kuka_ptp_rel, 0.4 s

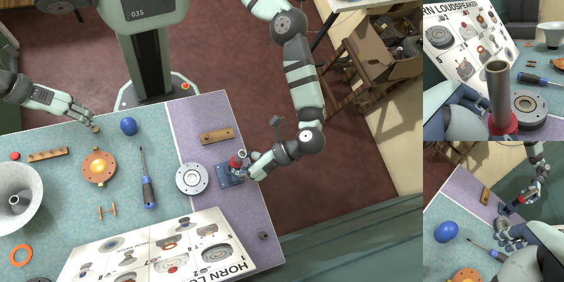R joints 155 2 -56 133 -65 -30 -82, 336 -282 199, 0 0 -100, 48 88 0, 81, tips 13 -10 103, 18 89 104, 3 89 105, -11 90 102. L joints 96 18 36 41 -34 -65 -15, 594 81 130, -52 -42 -75, -64 77 1, 19, tips 13 -16 104, 13 -58 105, 6 -38 53, -9 -36 47. Torso joints 679. Base. Camera 713 -121 807, -28 22 -93, 38 92 10

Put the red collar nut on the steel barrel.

R: PTP_REL {A1 0.03, A2 -0.01, A3 -0.04, A4 0.05, A5 0.00, A6 -0.02, A7 -0.05}
L: PTP_REL {A1 0.08, A2 0.04, A3 -0.07, A4 0.14, A5 -0.03, A6 0.08, A7 0.00}
L: GRIP(20.1)
L: SET_thumb({thumb_x 0.7, thumb_y 20.2, thumb_z 4.9})
L: SET_index({index_x -2.0, index_y -17.8, index_z 4.9})
